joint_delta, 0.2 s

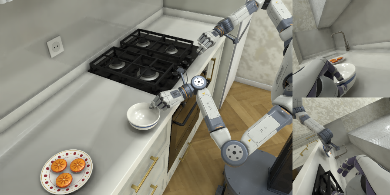R joints 129 47 -129 118 -130 -9 -150, 524 -28 136, 51 48 -71, -3 84 55, 43, tips 15 18 124, 24 76 125, 7 76 125, -10 40 66, -22 39 59. L joints 42 46 -38 114 -13 -100 92, 620 383 51, 62 29 -73, -29 -79 -55, 0, tips 16 -40 123, 16 -55 124, 6 -45 63, -10 -43 56, -22 -42 51. Torso joints 601. Base. Camera 317 1096 758, 33 -69 -64, -91 -42 -1

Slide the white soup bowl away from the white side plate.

R501500499500500499501499t500500500i500501501m500499500r500499500l500500500 L522451470498467460491500t500494498i501508497m500500500r500501500l500500500 B500500500
